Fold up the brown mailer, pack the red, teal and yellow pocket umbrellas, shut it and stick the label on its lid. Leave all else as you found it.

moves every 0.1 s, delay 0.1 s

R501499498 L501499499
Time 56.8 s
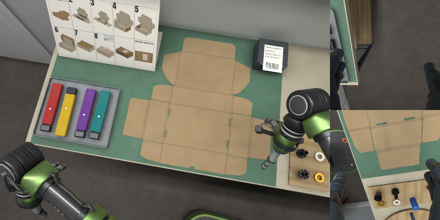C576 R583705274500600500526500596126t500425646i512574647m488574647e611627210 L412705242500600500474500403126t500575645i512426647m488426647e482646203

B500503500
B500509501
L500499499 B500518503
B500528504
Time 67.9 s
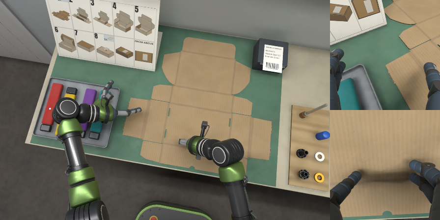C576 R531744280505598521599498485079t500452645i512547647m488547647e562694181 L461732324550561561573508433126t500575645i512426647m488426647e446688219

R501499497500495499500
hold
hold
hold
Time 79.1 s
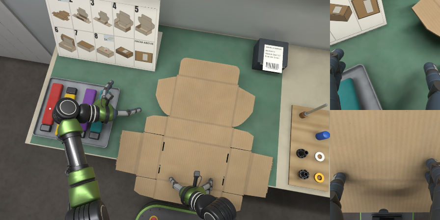C576 R524749244507593536599497488126t500425645i512574647m488575646e572697143 L461732324550561561573508433126t500575645i512426647m488426647e446688219

Rt500501501
Rm500499500
Rt500501500
hold
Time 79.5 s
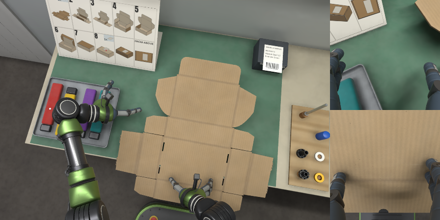C576 R524749244508591540599497488126t500424646i512574647m488574646e574696141 L461732324550562561573508433126t500575645i512426647m488426647e446688219

Rt500501500
Rm500498501 L502500501
L504502504501500499500
L508505508502500498500
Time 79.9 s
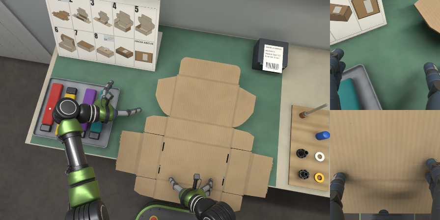C576 R524749244508591540599497488126t500425645i512574647m488575646e574696141 L461732324550562561573508433126t500575645i512426647m488426647e446687219

L511508511504500498500
L516511515504500497500
L520512518505500497500
Rm500497501 L525511520505500497500
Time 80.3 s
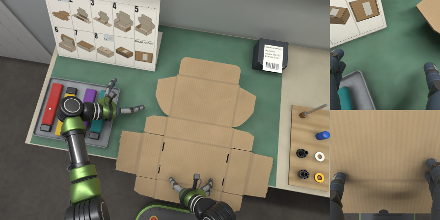C576 R524749244508591540599497488126t500425645i512574647m488575646e574696141 L465735328551558563574508433126t500575645i512426647m488426647e446686222

Rt500502500 L528509518504500497500
Rm500497502 L530506516503500498500
L532503512503500498500
L532501511
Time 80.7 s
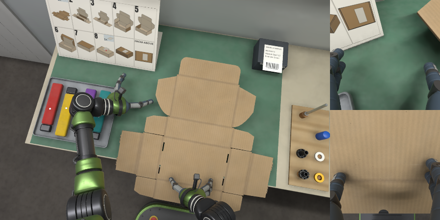C576 R524749244508591540599497488126t500425645i512574647m488574646e574696141 L474738334553553566574509433126t500575645i512426647m488426647e448683228

L530500509502500499500
Rt500501501 L526500507501500499500
Rm500497501 L521499505501500499500
L514499502501500499500
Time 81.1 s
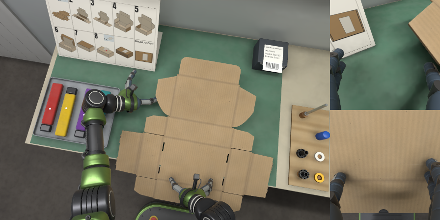C576 R524749244508591540599496488126t500425645i512574647m488574647e574696141 L484739338554551567574509433126t500575645i512426647m488426647e451682231

L508499501
hold
hold
Rt500501501m500498500
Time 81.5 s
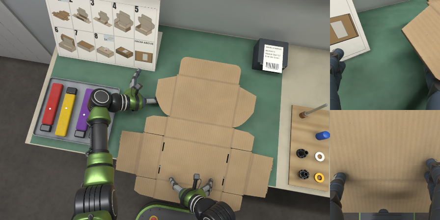C576 R524749244508591540599497488126t500425645i512574647m488574647e574696141 L488739339555550567574509433126t500575645i512426647m488426647e453681232

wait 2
R500496500502500499500
R500491500503500499500
R500485501505500499500
R501481503507500499500m500501500
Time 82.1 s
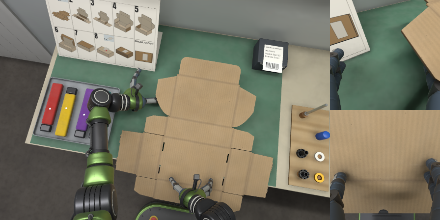C576 R524748244508591541599496488126t500425646i512574647m488573647e574696140 L488739339555550567574509433126t500575645i512426647m488426647e453681232

R503482507510500498500t500500499
R504485511512500498500t500499499
R505489514513500498500
R505491516513500498500
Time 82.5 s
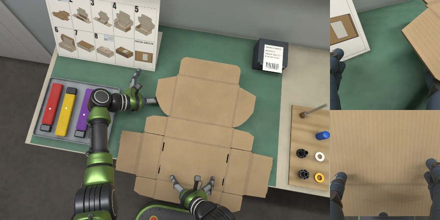C576 R525742246510586550599496488126t500426646i512574647m488574647e575696139 L488739339555550567574509433126t500575645i512426647m488426647e453681232

R504493517513500498500
R502494518513500497500
R502494518514500497500
R501494518514500498500
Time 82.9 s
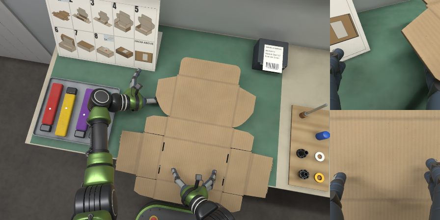C576 R526739252512577562599495487126t500425645i512574647m488574647e575696138 L488739339555550567574509433126t500575645i512426647m488426647e453681232

R502494517514500498500
R503494517513500498500
R504495518513500497500
R505497518513500498500
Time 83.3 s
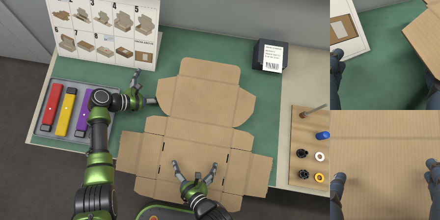C576 R527737259514566573599494486126t500425645i512574647m488574647e575696139 L488739339555550567574509433126t500575645i512426647m488426647e453681232

R504508515512500498500
R504519511510500498500
R503522507507500499500
R502518504
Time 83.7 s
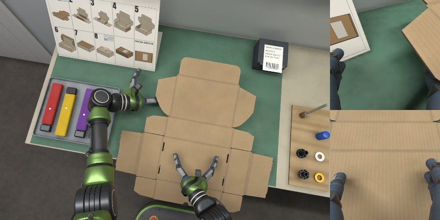C576 R528739265516555582599493485126t500425645i512574647m488574647e575696140 L488739339555550567574509433126t500575645i512426647m488426647e453681232

R501513502
R500512500
R500512500
R500511500
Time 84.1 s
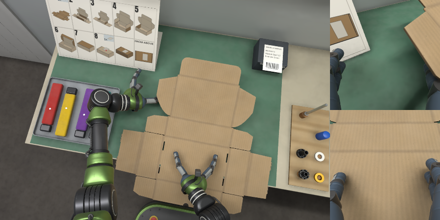C576 R529744266516552584599494485126t500425645i512574647m488574647e574696141 L488739339555550567574509433126t500575646i512426647m488426647e453681232

hold
hold
hold
hold
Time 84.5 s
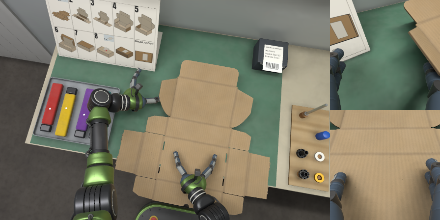C576 R529746267516552584599494485126t500425645i512574647m488574646e574696141 L488739339555550567574509433126t500575646i512426647m488426647e453681232

L500495497501500499500
L501490496502501498500
L502484494504502496500
L503479492505502495500t500501499
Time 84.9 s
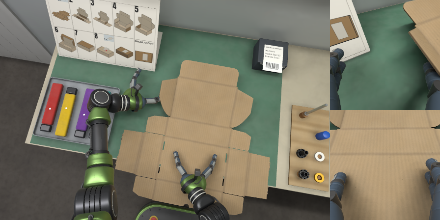C576 R529746267516552584599494485126t500425645i512574647m488574646e574696141 L488738338555549568574510433126t500574646i512426647m488426647e453682231

L503475488506502494500t500502499
Rm500499501 L502472484507502494500
Rt500499500 L502470481508502493500
Rm500498501 L501471480507501493500
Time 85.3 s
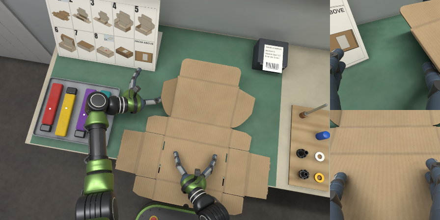C576 R528746267516552584599494485126t500426646i512574647m488575646e574696141 L488730335559541569573510432126t500573646i512426647m488426647e453685225

L500472477505500495500t500505498
Rm500497501 L499474475t500506498
Rt500498499 L499475472
L499477471499501500500t500506497
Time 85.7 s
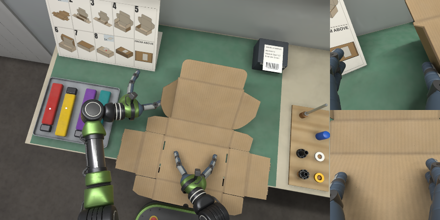C576 R529746267516552584599494485126t500426646i512574647m488575646e574696141 L488721328561533572573511433126t500573646i512426647m488426647e453690215

Rt500497499m500497501 L498480470497501501500t500506497
L496482468495501503500t500507497
Rm500497501 L496485466494500504500
Rm500497501 L496487465493500506500t500507497
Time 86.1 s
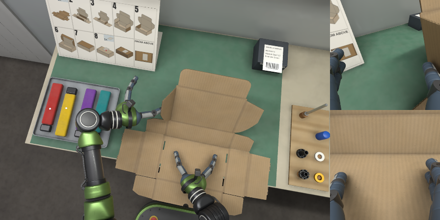C576 R529746267516552584599494485126t500425646i512574647m488575646e574696141 L486714319561535571572510432126t500574646i512426647m488426647e454693206

Rm500497501 L496489464492500506500
R500503499 L496492464491500506500
L495495465491500506500t500507496
Rm500497501 L495499465492500506500
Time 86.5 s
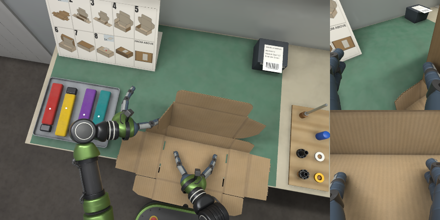C576 R529746267516552584599494485126t500425646i512574647m488574647e574696141 L484710308558545568572510431126t500574646i512426647m488426647e455696198

L495502466492500506500t500508496
Rt500498498 L496504466493501506500
L497505469493501505500
L498506472495500504500
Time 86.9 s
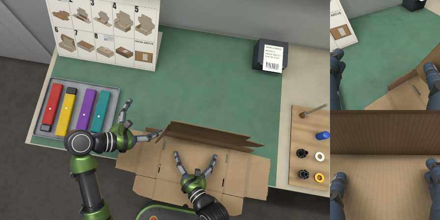C576 R529746267516552584599494485126t500425646i512574647m488574646e573696141 L482710296555555563571509431126t500575645i512426647m488426647e456697191

L499505477496500504500t500507497
R500503498 L500505481497500503500
L501503488t500507497
L501502493
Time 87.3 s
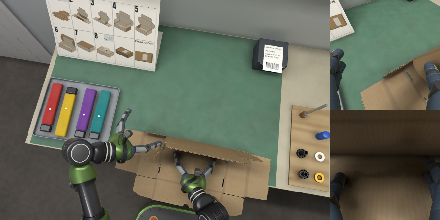C576 R529746267516552584599494485126t500424645i512574647m488574646e573696142 L480712288552560560571509430126t500575645i512426647m488426647e457697185

Rt500499500 L501501497499500500500
hold
hold
Rt500499500 L501500502t500506497
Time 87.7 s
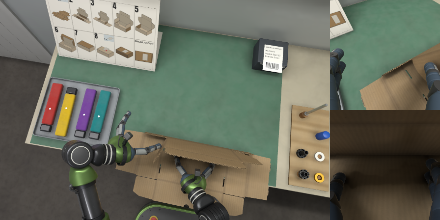C576 R529746267516552584599494485126t500424645i512574647m488574646e573696141 L480712287552561560571509430126t500576645i512426647m488426647e457698184

L499499505
L496499510t500505497
Rm500496501 L493499513500499500500
L489500516500498500500t500503498
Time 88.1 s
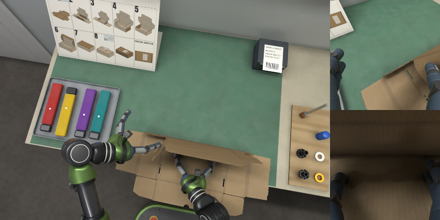C576 R529746267516552584599494485126t500424645i512574647m488574646e573696141 L480712289552561559570508430126t500577644i512426647m488426647e457697186

Rt500500501 L485501518500497500500t500502500
Rm500497502 L482501518500495500500t500500501
L481501517500494500500
Rt500501500 L482501514500493500500t500499500
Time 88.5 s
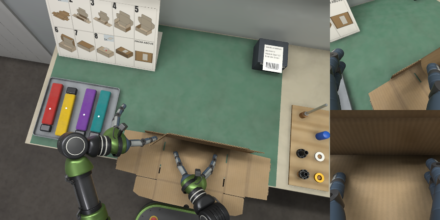C576 R529746267516552584599494485126t500424646i512574647m488574646e574696141 L476712295550561561573508432126t500579644i512426647m488426647e455697191

L483500511500492500500t500499500
Rt500501499 L486500508500493500500t500499500
L489500505500494501500t500498501
L493500502t500498501
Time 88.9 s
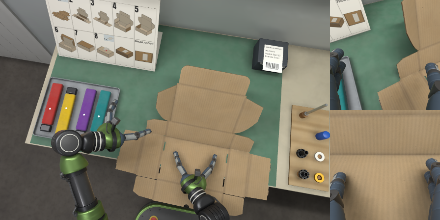C576 R529746267516552584599494485126t500424646i512574647m488574647e573696141 L470712299545561565578508438126t500577645i512426647m488426647e454696193

hold
hold
Rm500496501
hold
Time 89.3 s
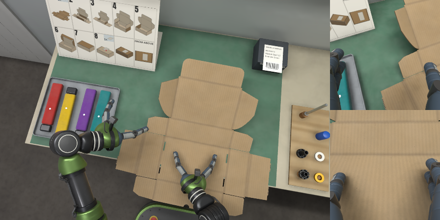C576 R529746267516552584599494485126t500424645i512574647m488574647e573696141 L468713300543562566580509440126t500576645i512426647m488426647e454696193

hold
R500503500493500500500t500502501 L504501494500500499500t500495500i500505500m500505500
R501503502487500501500 L509503487
R501502503482500502500 L515506479499499499500t500495500i500505500m500505500
R501503503481500502500t500502501 L519508473t500496500i500504500m500504500
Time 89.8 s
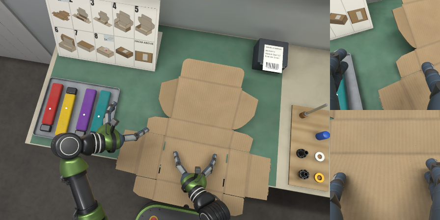C576 R529746267515559580599494486126t500425645i512574647m488574647e573696142 L469713298543561566580508440123t500571646i512431647m488431647e455697191

R501503503480500502500 L523509468498499499500t500495500i500504500m500504500
R501503503481500502500 L526510463498499499500t500496500i500504500m500504500
R502503503480500502500 L527509461498498499500t500496500i500504500m500504500
R502504503481500502500 L528508459498498499500t500496500i500504500m500504500
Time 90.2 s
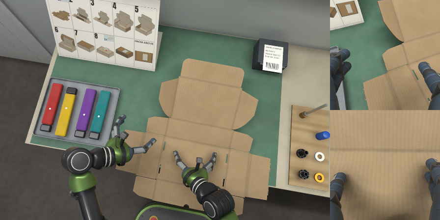C576 R529746268512575565599495487126t500425645i512574647m488574646e570697148 L477716287542562566581506442112t500565646i512436647m488436647e458698180

R502504503481500503500 L528508459t500496500i500504500m500504500
R502503503481500503500t500502502 L529510459498499498500t500496500i500504500m500504500
R502504503481500503500 L529510459498499498500t500496500i500504500m500504500
R502504504481500503500 L528510459498499498500t500496500i500504500m500504500
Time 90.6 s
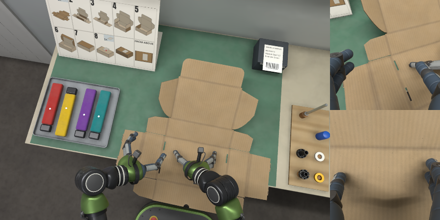C576 R529746269509587548599496488126t500425646i512574647m488574646e566698156 L486720273542563565582504443102t500560646i512441647m488441647e461697164

R502504504481500503500 L529509459499499498500t500496500i500504500m500504500
R502504504481500503500 L530510459499499498500t500496500i500504500m500504500
R502504503481500503500t500502500 L528511459499499498500t500496500i500504500m500504500
R502504503482500503500 L524513458498499499500t500496500i500504500m500504500
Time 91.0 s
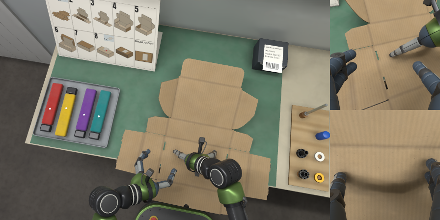C576 R529746270505596528599498489126t500425646i512574647m488574646e564697167 L496723259542564565583501445092t500555646i512446647m488446647e459693148

R502504502487500502500 L517515456t500496500i500504500m500504500
R501503501492500501500 L511517454t500496500i500504500m500504500
R501503500 L506517452t500496500i500505500m500505500
L503517451t500496500i500505500m500505500
